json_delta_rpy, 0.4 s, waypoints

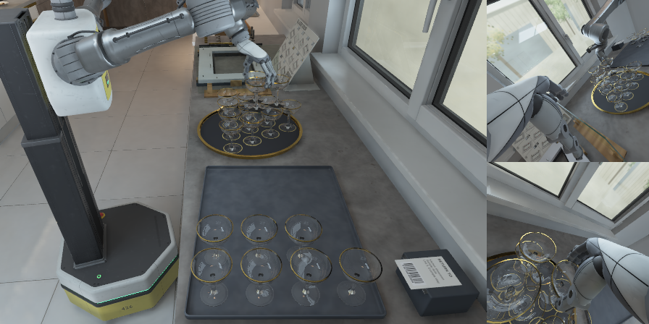R 651 -143 235, 0 0 -100, 64 -77 0, 76, tips 11 4 134, 25 93 135, 7 99 135, -11 97 131. L 517 348 384, 23 -21 -95, -71 63 -31, 104, tips 9 10 133, 25 -112 135, 6 -113 135, -11 -113 131. Base. Camera 227 -1237 704, 26 77 -58, 95 -32 0

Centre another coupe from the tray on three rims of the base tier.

{"right": {"position": {"x": 7.1, "y": 2.0, "z": -5.3}, "rotation": {"roll": 0.1, "pitch": 0.5, "yaw": 0.0}, "grip": 0.60, "thumb": {"thumb_x": -3.0, "thumb_y": 11.0, "thumb_z": 0.0}, "index": {"index_x": -0.6, "index_y": -5.9, "index_z": 0.1}, "middle": {"middle_x": 0.5, "middle_y": -3.0, "middle_z": 0.0}, "ring": {"ring_x": -0.4, "ring_y": -2.6, "ring_z": 0.1}}, "left": {"position": {"x": 0.1, "y": 0.1, "z": -0.1}, "index": {"index_x": 0.1, "index_y": 0.0, "index_z": 0.0}, "middle": {"middle_x": 0.1, "middle_y": 0.0, "middle_z": 0.0}}, "base": {"forward": 0.1, "left": 0.1, "turn_left": 0.0}}
